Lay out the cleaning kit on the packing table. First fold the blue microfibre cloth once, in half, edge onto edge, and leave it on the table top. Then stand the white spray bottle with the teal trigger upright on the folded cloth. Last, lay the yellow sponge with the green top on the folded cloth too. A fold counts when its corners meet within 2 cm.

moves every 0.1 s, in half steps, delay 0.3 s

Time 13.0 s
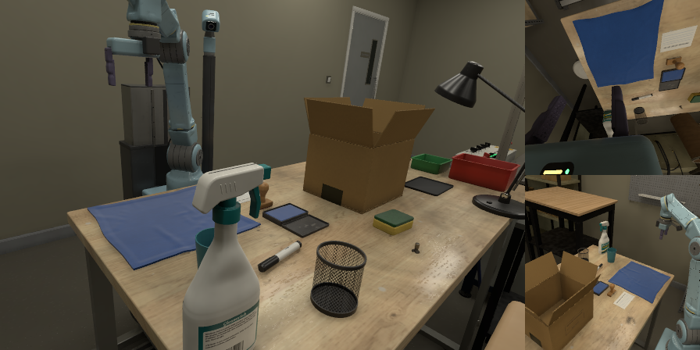C518 R433509448501600500574499568072e428483525

hold
B500495500
B500483500
B500468500
B500456500
B500450500
B500450500
B500457500
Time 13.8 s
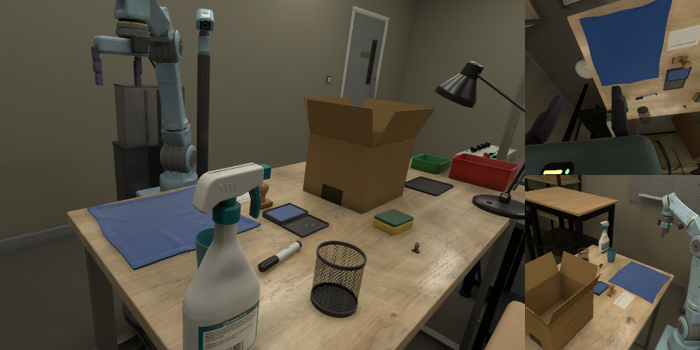C518 R426509441500600500574500568072e423483520

B500470500
B500486500
hold
hold
hold
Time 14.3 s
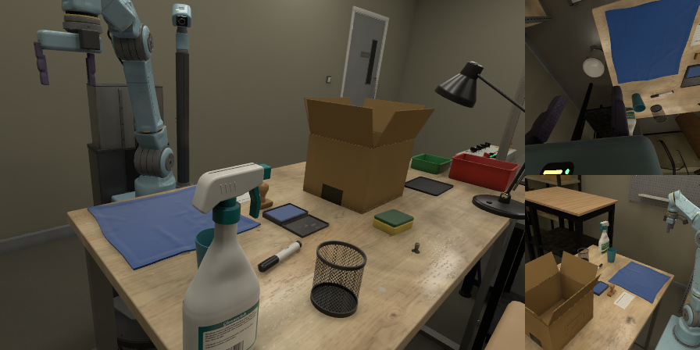C518 R409509426501600500574499568072e405483504

hold
hold
R500510502500508500463
R497522503500516500500
R494538507500528500500
R494550511500540500500
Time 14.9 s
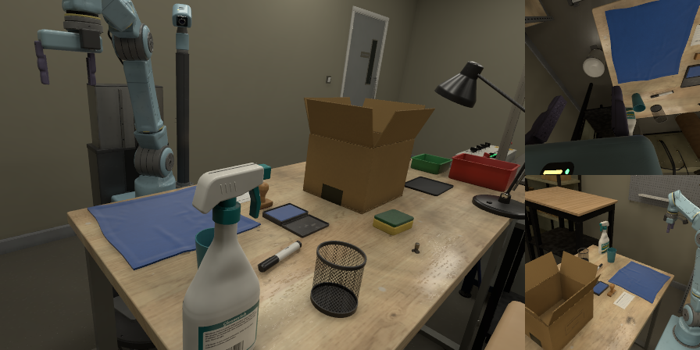C518 R410509427501600500574499568072e405483504

R493558513500546500500
R491562512500548500500
R492562510500548500500
R492562510500548500500
R493562513500548500500
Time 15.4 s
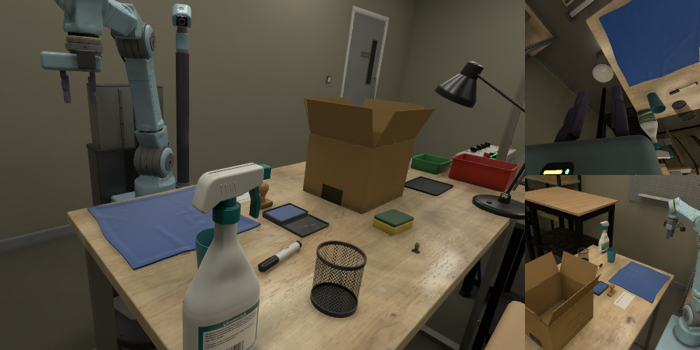C518 R409520429501600500590499543035e405481509

R493560513500548502500
R491560512500548502500
R492562510500548500500
R491562512500550500500
R491562512500550500500
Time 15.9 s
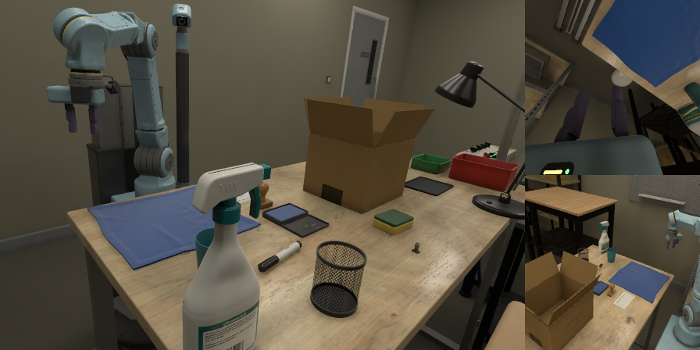C518 R406537432500600500600500499035e406481513

R491562512500548500500
R492562510500548500500
R494564511500548500500
R494566511500544500500
R494572509500534500500
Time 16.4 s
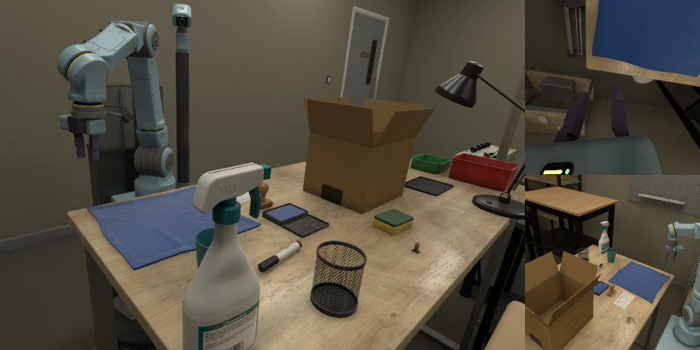C518 R404555435500600500589500454035e406481513

R497574505500522502500
R499562504500512502500
R500544502
R498522502
R500506500
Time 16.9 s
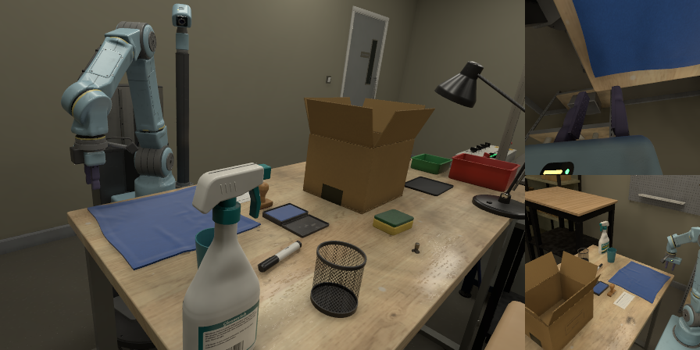C518 R402574437500600500567500426035e405482507

hold
hold
R500502500
R500510498
R501520496
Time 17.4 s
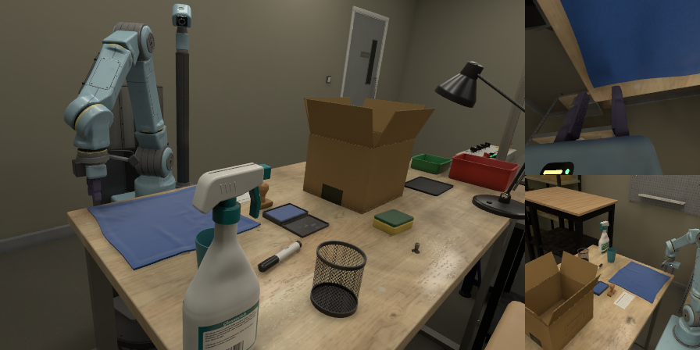C518 R402580438500600500566500425035e405483505

R501532496
R501538496
R501534496
R501526496
R500516498
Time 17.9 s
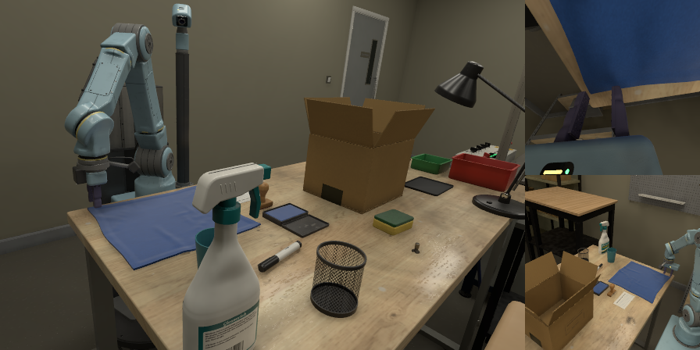C518 R402585437500600500566500425035e405484502

R500510500
hold
R500508500
R500506500
hold
hold
R500506500500500498465
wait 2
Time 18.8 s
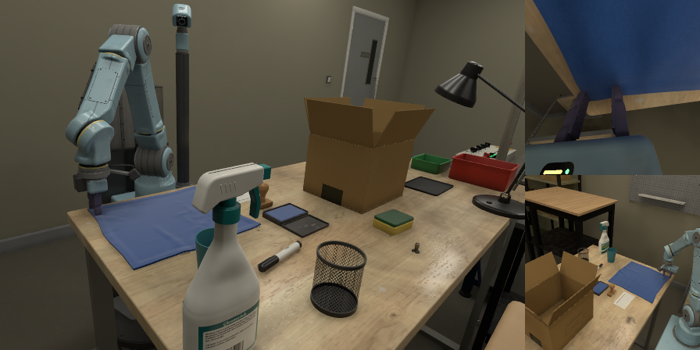C518 R402589436499600500566500425035e405485498

hold
hold
hold
hold
hold
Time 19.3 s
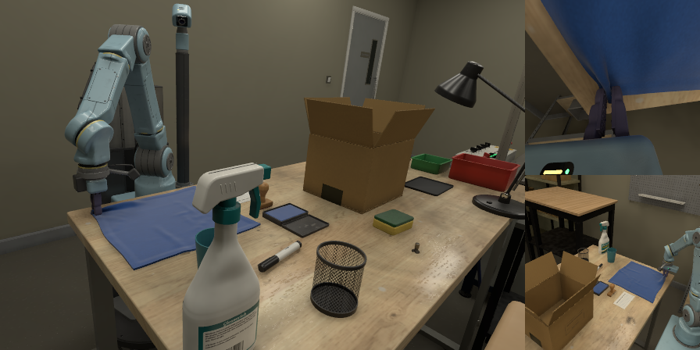C518 R402589436500600500566500425008e405485498

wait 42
R503494497
R506472491502500502500
R514450483503500505500
R525434471505500505500
R535436459509500506500
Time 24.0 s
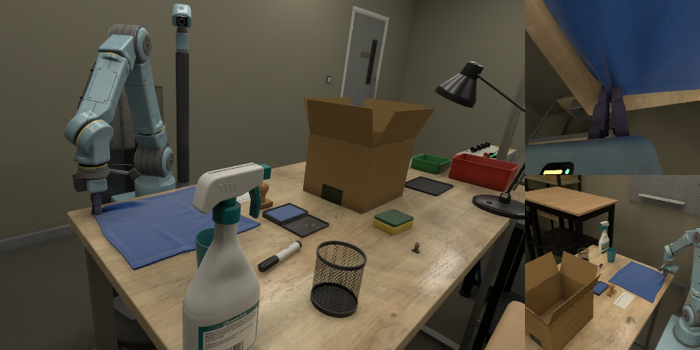C518 R403588436500600500566500425004e405485498

R541446450510500508500
R547456443512500511500
R552466438514500511500
R555478436514500511500
R557486434514500511500
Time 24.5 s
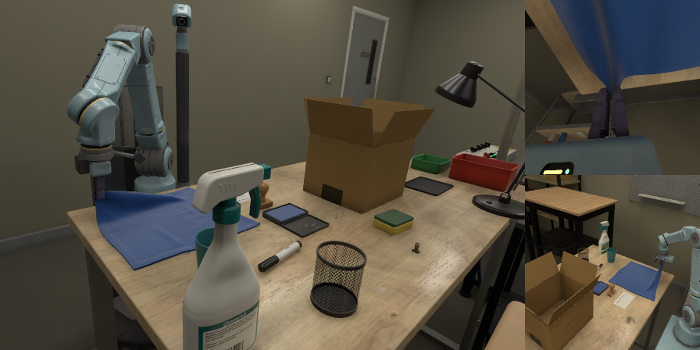C518 R410573427495600506566508425004e408485497

R557496433514500513500
R555508432514500513500
R555518434514500511500
R554530438512500511500
R549544443512500511500
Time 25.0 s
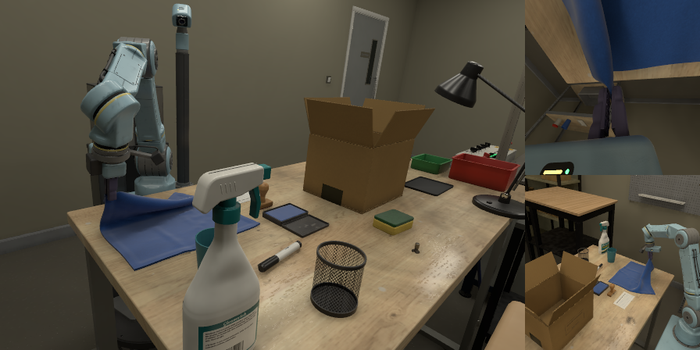C518 R425566410484597519564525427004e417495478

R543556450510500508500
R533562460507500506500e526574444
R520560476505500505500e514554462
R509544488
R503522495
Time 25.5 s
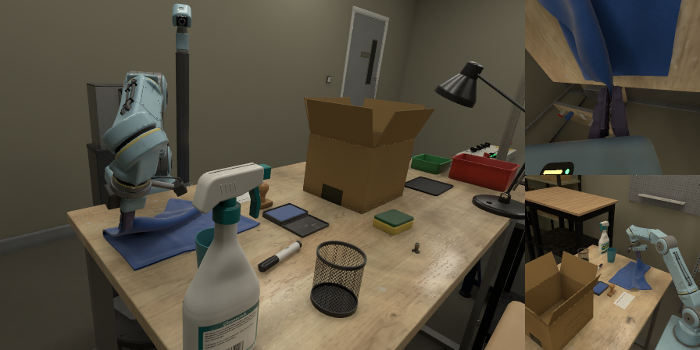C518 R438575394475592530561539431004e429516457

R500504500
hold
hold
R504500493
R506500489
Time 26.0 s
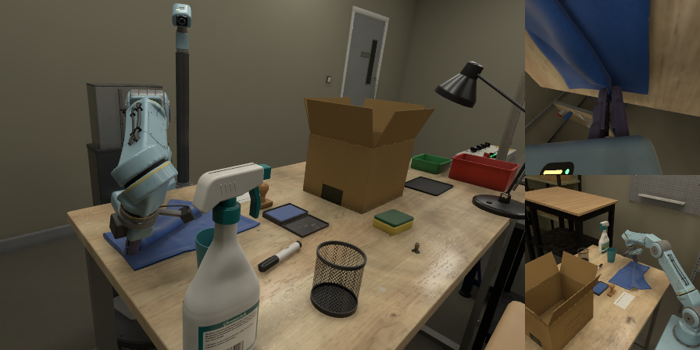C518 R441584391473591532560542432004e431524451

R504502491
hold
R500500500
hold
hold
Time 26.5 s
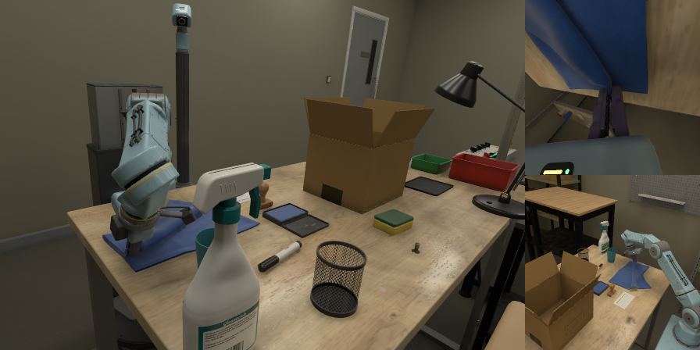C518 R442584389473591532560542432004e432526450

hold
R500500500500500500530
hold
hold
hold
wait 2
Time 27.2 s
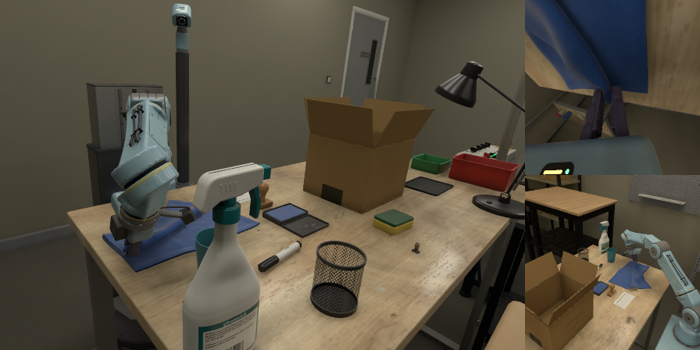C518 R442584389473591532560542432015e432526450

R505500495497500497500
R514498483488500489500
R525492471479500483500
R533486462472500478500
R531466468474498478500
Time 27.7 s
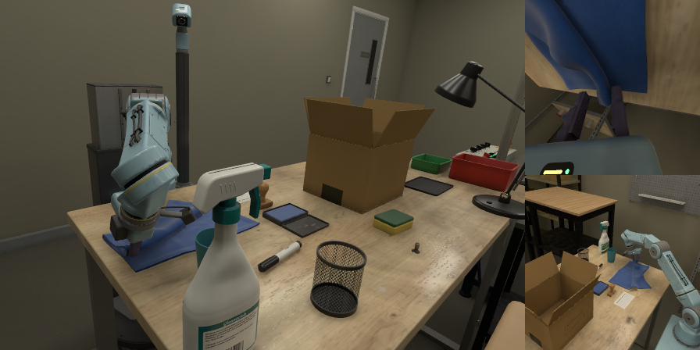C518 R443584389474591531560540431035e432526450

R519438488485496484500
R511434517493492492500
R508460551497484495500
R506482575497476495500
R505490591497470495500
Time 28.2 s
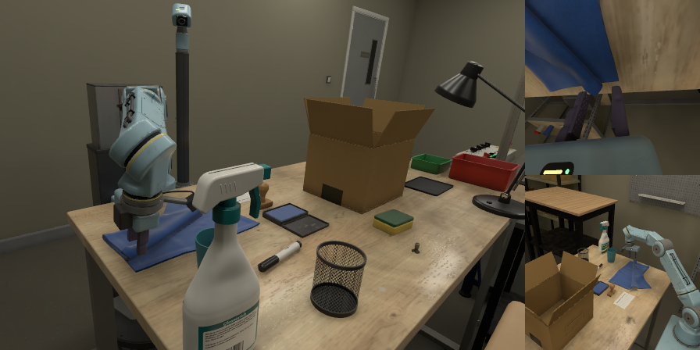C518 R449577382490599512566516427035e429521453

R507494600497468495500
R510496606499468494500
R510498608499466494500e472440582
R509498610497464493500e472446584
R509498612497464493500
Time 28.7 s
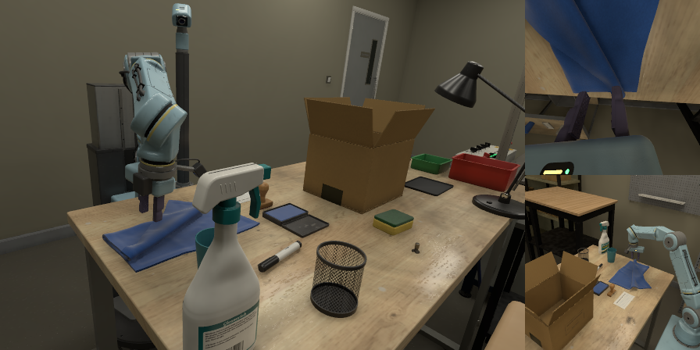C518 R451571402492599507582510443035e424501471

R509498610499466496500
R509498612499464496500
R511498613497464493500
R507502610497466493500
R496524593499474496500
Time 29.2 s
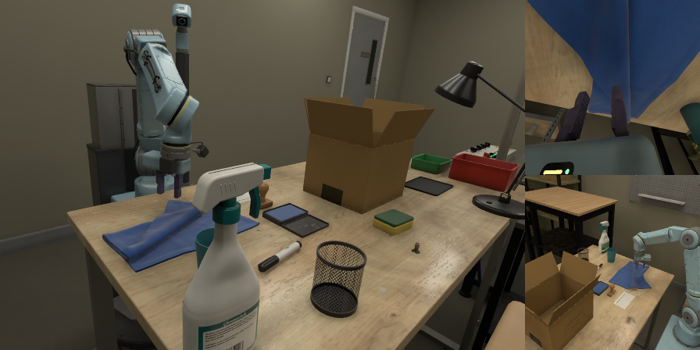C518 R453570432496600502596504472035e417486495

R486548575500484498500
R481556549
R481548531500498500500
R489528514
hold
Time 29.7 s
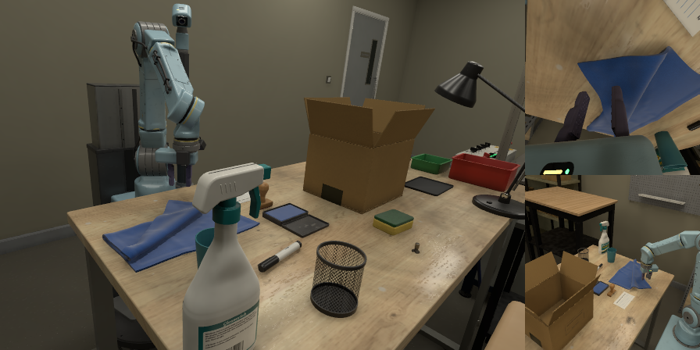C518 R453576459501600500600499499035e414480515

R500500500
hold
R500502500
R500512498
R501526496
R501534496
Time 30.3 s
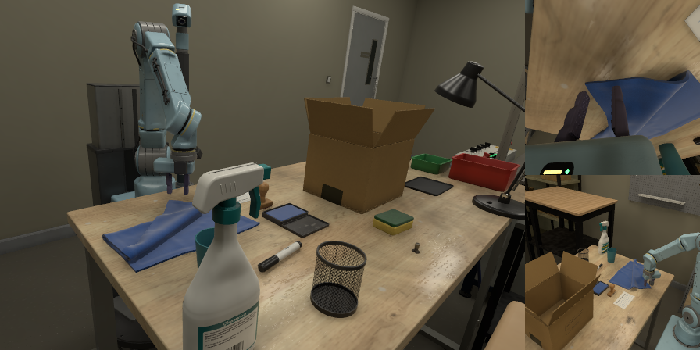C518 R451582463501600500600499500035e414480516

R500534498
R500522498
R500512500
R500510500
R500506500
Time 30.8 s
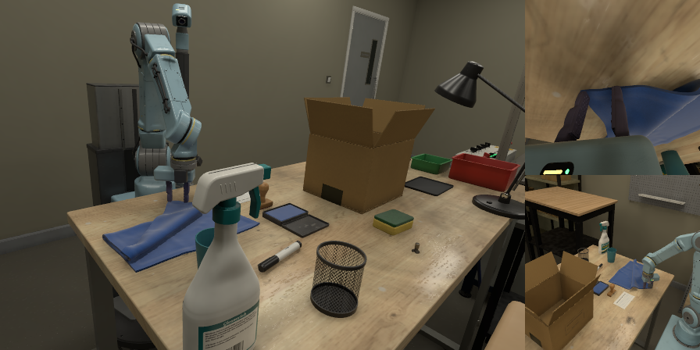C518 R451589462501600500600499500035e416481510

hold
hold
R500506498500500498466
hold
hold
R500506500
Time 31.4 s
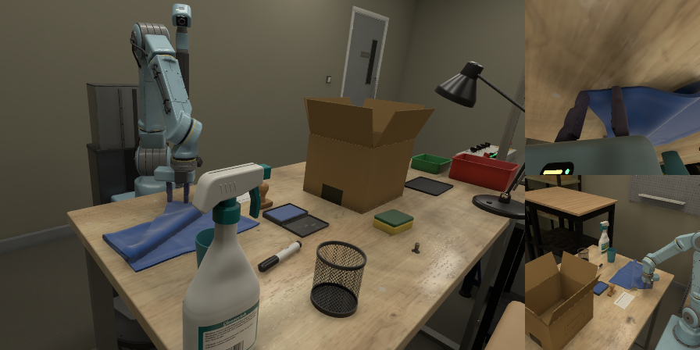C518 R451589462500600499600500500034e416481510

hold
hold
hold
hold
R504496499502500500500
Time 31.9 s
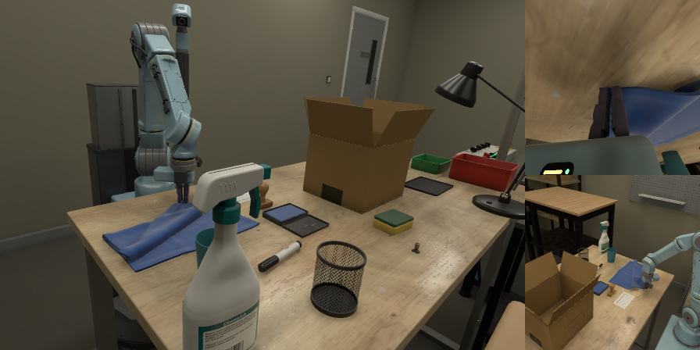C518 R450589462500600499600500500004e416481510

R509476496502504502500
R518456492503510505500
R532442486505516507500
R548442478506524511500
R556450475507528514500
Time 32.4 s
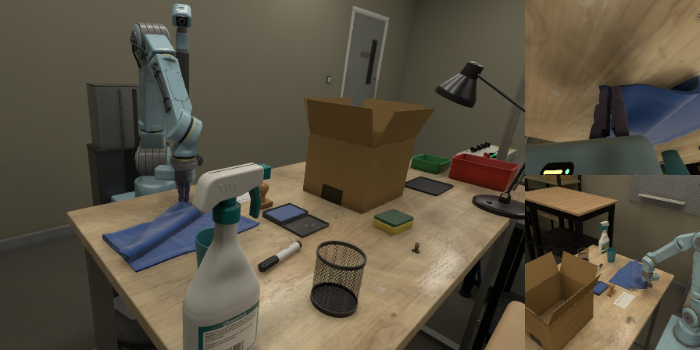C518 R451587462500600500600500498003e416481511

R559462474507530514500
R561472472507532516500
R561482472507532516500
R561490472509532516500
R559496474507532514500
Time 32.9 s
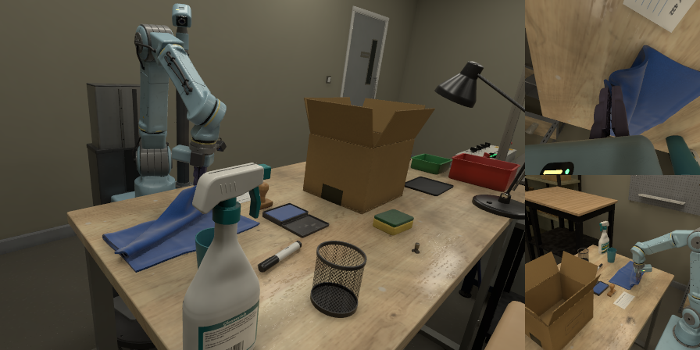C518 R464572457490599506597511477003e421483506

R561504472507532514500
R561510474507532516500
R561520474507530516500
R558530476507530514500
R554546475507528514500e555562444
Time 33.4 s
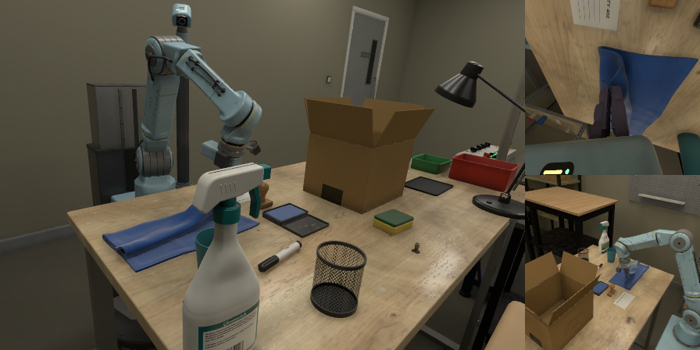C518 R480570449479596518583527452003e434492490

R543554481506524511500
R529554488503516507500
R515540495502508502500
R507520497
hold
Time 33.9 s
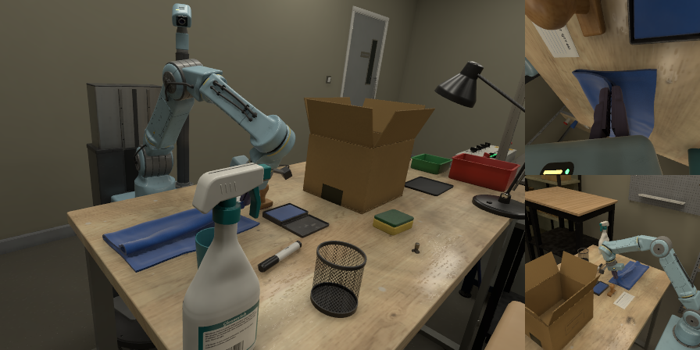C518 R495579443473591531563541434003e449507476

hold
hold
hold
R500500500500500502540
hold
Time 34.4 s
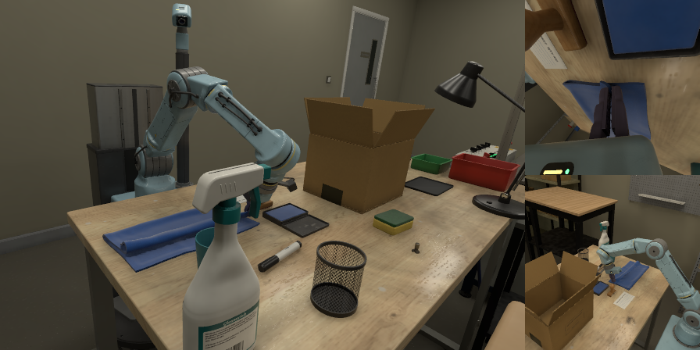C518 R497584442473591532561542433003e452510474

R500500500
hold
hold
hold
R506500493495500495500
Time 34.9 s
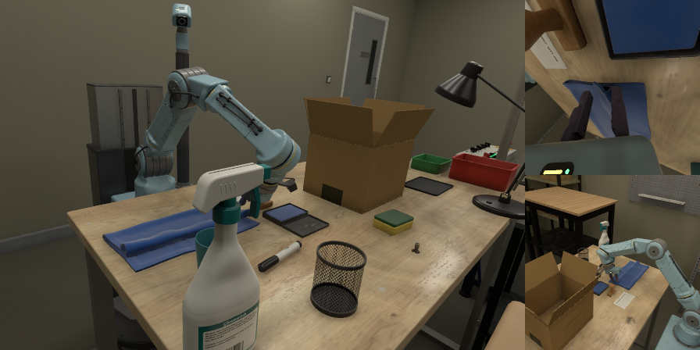C518 R497584442472591532560542433036e452510474

R514498483488502489500
R524492472479502481500
R535484460472500476500
R530464464474500478500
R513434476485504484500
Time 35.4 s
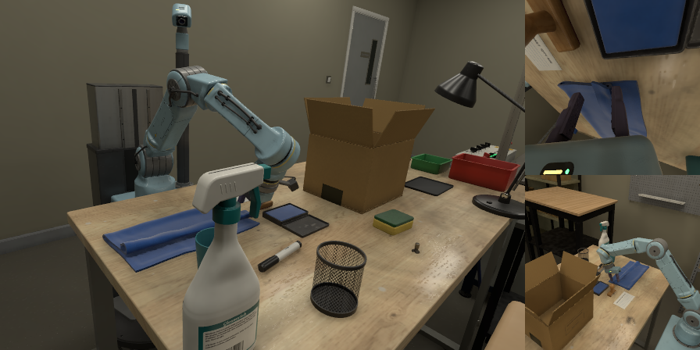C518 R499584440478594527562535430043e452510474

R493422484491512486500
R475438484490526481500
R463454482489536477500
R458458479489540473500
R456460476489540473500
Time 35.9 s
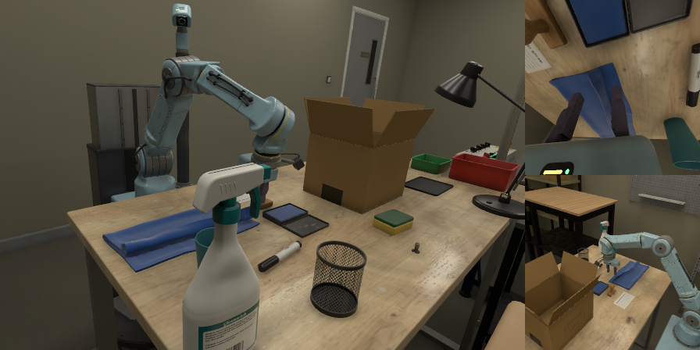C518 R503570432496599511561511421043e447503479

R454462476489540473500
R454462478487542473500
R454462476487542473500
R454460476490542471500
R452460475490542471500
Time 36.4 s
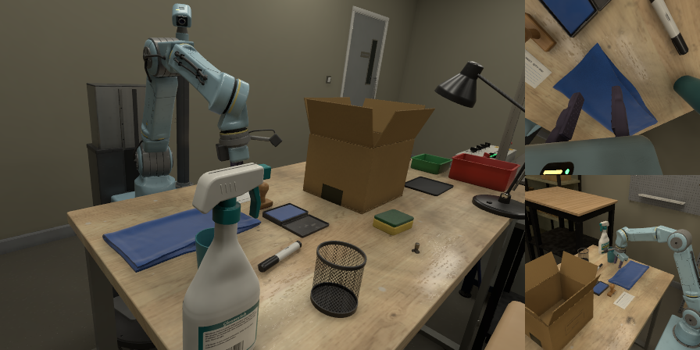C518 R491559426522598497527491404043e432492488

R452460475487540473500
R454460476487540473500
R452460475489542473500
R452460475489542473500
R456464478489536477500
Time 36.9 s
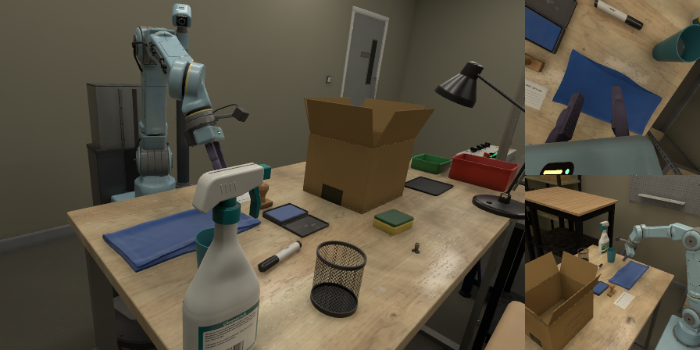C518 R479548419541588474484479404043e421485501

R465470482492528482500
R480482490494518489500
R491494496497508495500
hold
hold
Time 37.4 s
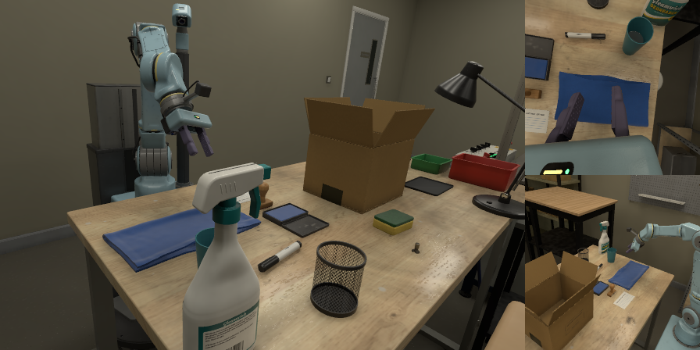C518 R468539414546575453450478416043e415481511

hold
hold
hold
R502500500
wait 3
R504498480497502493495
R509496459493506486500
R515496428488508479500e497514448
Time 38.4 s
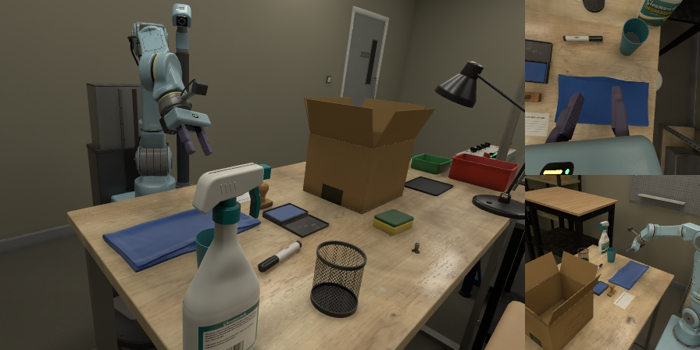C518 R467539414546574451448478418043e414481512

R522494407484510472500
R521494390481512465500
R523490394481512465500
R515492411484510472500
R513494431486508479500
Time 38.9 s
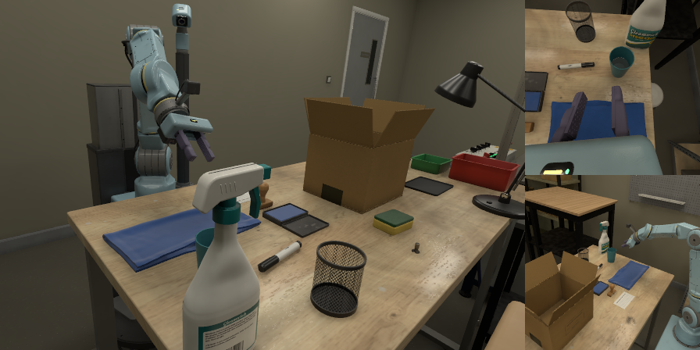C518 R472537396554560441439481423038e414484501

R510492443488506481500
R512496445489506483500
R508496453491506486500
R508496461493504486500
R504492462493504486500
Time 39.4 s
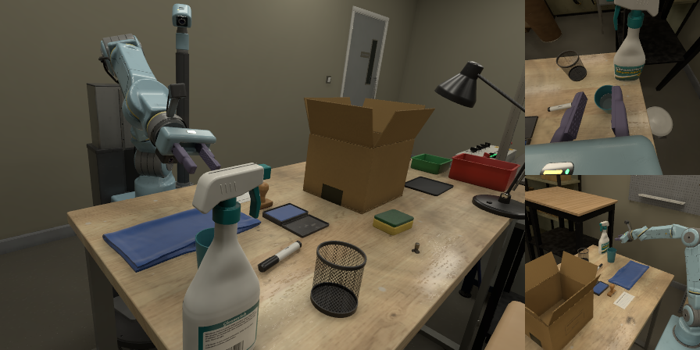C518 R476536375560538430429486431038e406493481

R506492460493504486500
R508492463492504488500e480554451
R510494455491504486500e490558451
R517494432486508479500e497586430
R516494414485510472500e509604420
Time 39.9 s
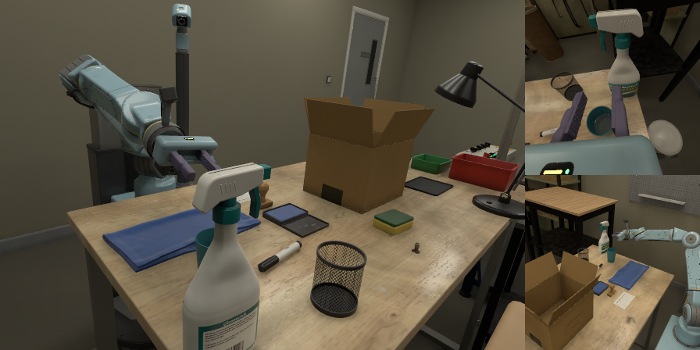C518 R478534365561526425424491435038e390509462

R514496425487508475500e518590436
R508496453489506483500e515566460
R505498478e509536479
R504500493498500498500
hold
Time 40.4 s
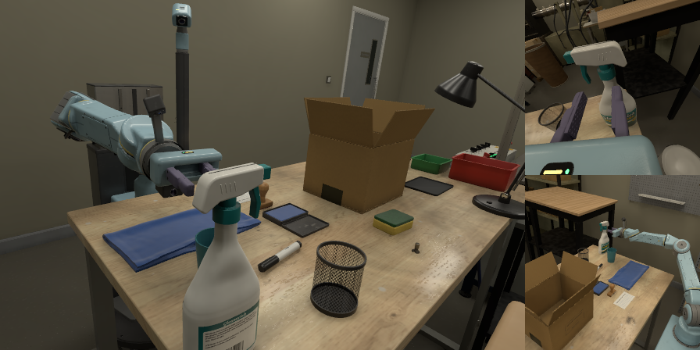C518 R481533347558506419419500441038e392530446

hold
R509510486
R519516469500502502500
R526518463
R526508465
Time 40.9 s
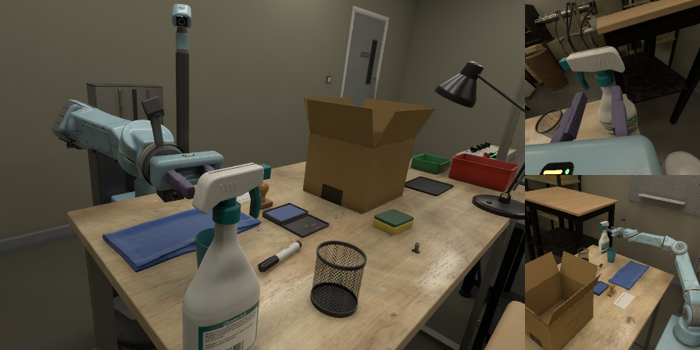C518 R481532345558503419419501442038e393534443

R522504466
R521504470
R517502477
R514500483
R506498491
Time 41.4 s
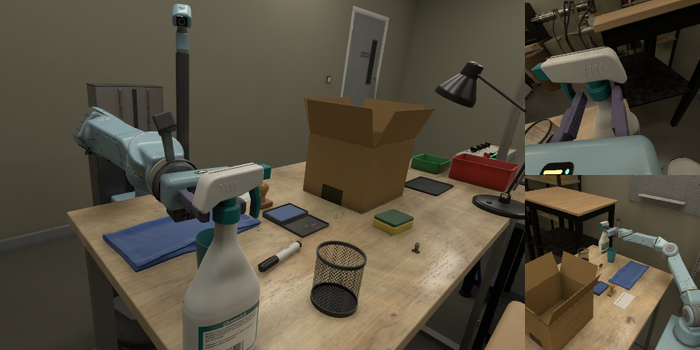C518 R488536335557504418418500443038e406537441

hold
hold
hold
R502500500500500500462
hold
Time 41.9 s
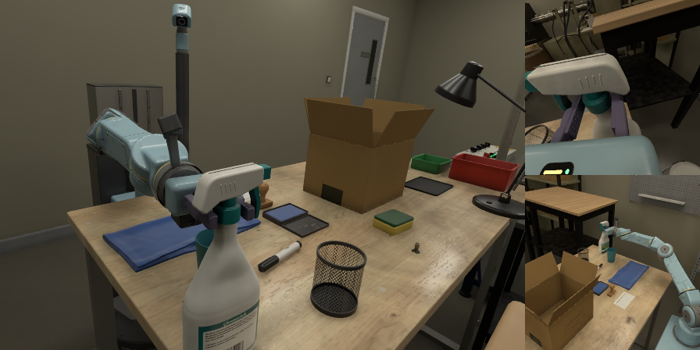C518 R490536332557504418418500443038e414538441

hold
hold
hold
hold
R498498500
R498490500
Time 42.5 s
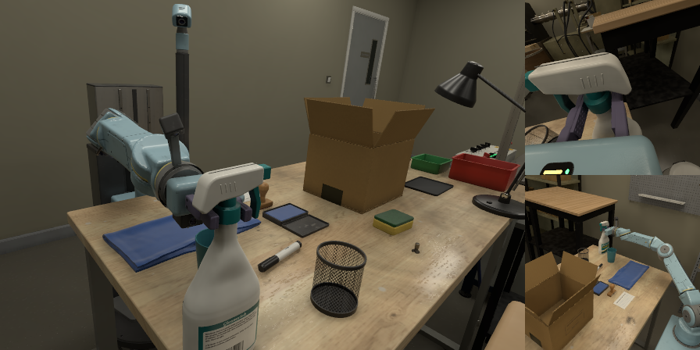C518 R490536332557504418418500443032e414538441

R498476502
R494448507
R489424512
R486408516
R484404519e529446539
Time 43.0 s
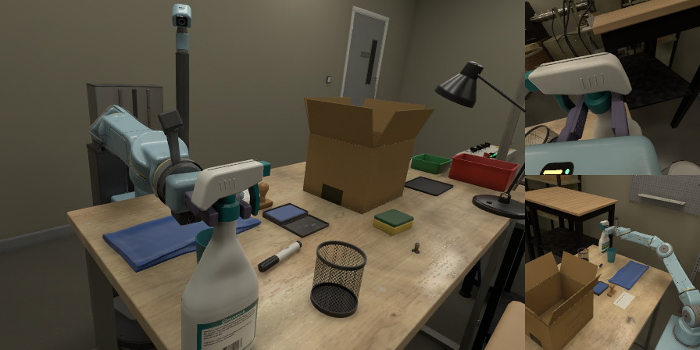C518 R490533332558504418418500442032e416536442

R478404526e505450536
R469418532e484448535
R463448541498498498500e450448534
R459474548498496498500e420454532
R458486554
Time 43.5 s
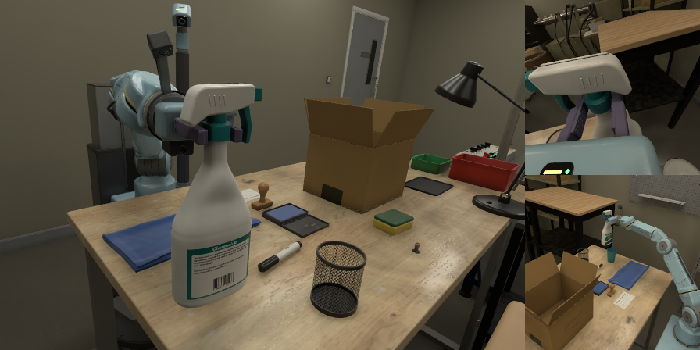C518 R485511338558505418418500442032e423520452

R460488561500496500500
R460490563500494498500
R459494569498494498500
R463498578498494498500
R463502586498494498500
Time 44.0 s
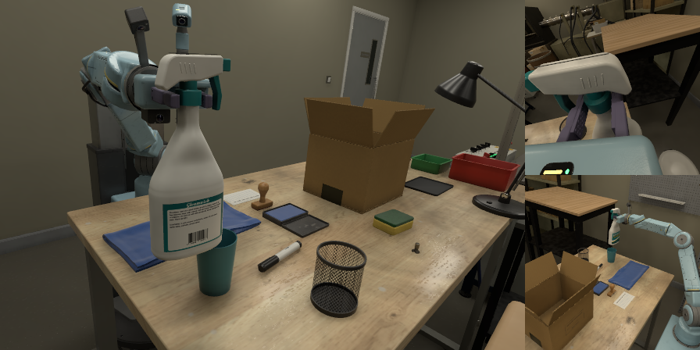C518 R475505352560505420420500440032e403508461

R464504591498494498500e408500540
R465504589498494498500
R467506589
R464516584500496498500
R462528580498496498500
